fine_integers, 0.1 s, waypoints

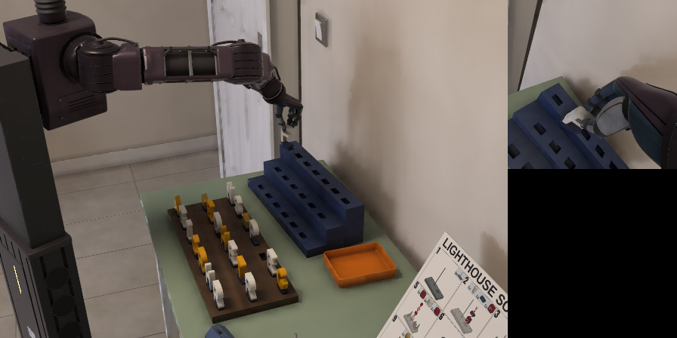R 625 -127 224, -1 1 -100, 100 -6 -1, 8, tips 12 27 104, 20 48 105, 5 48 105, -9 36 47, -18 35 43. Base. Camera -541 -1447 1063, 54 69 -48, 77 -64 -4
62508,-12685,22366,-22809,-21472,21,812,1228,2749,10411,2043,4813,10508,462,4829,10501,-884,3586,4661,-1839,3501,4257,0,0,0

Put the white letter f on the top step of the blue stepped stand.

64814,-10830,22387,-24523,-19617,-53,0,1463,4847,9544,1781,3649,10024,432,3915,10017,-902,3607,4628,-1781,3403,4358,-99,-45,2
